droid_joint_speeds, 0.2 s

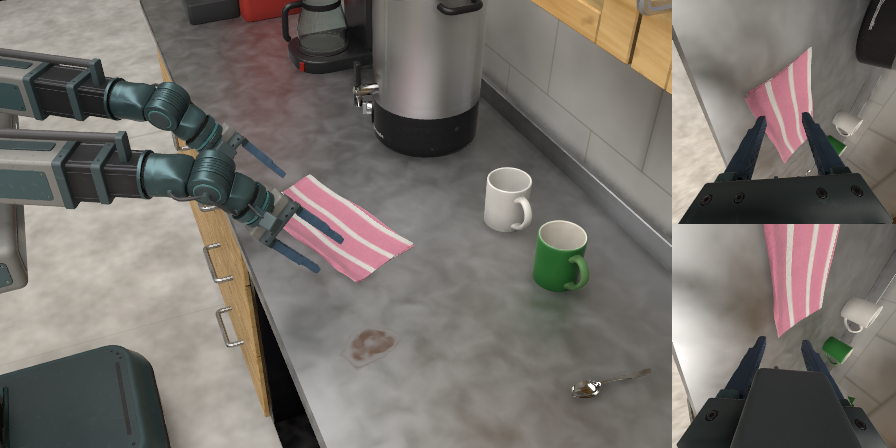R joints 28 37 36 14 -48 -128, 629 -429 66, 67 -15 -72, 74 14 66, 52. L joints -39 64 40 -16 -50 -41, 596 -201 64, 64 -23 -74, 77 16 61, 52. Torso joints 630. Camera 351 -1346 890, 24 74 -62, 94 -34 -4

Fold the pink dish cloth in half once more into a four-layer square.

[-0.15, -0.055, -0.055, -0.31, 0.16, 1.07, 0.34, 0.45, 0.038, 0.039, 1.13, 0.28, -1.69, 0.35, 0.000]
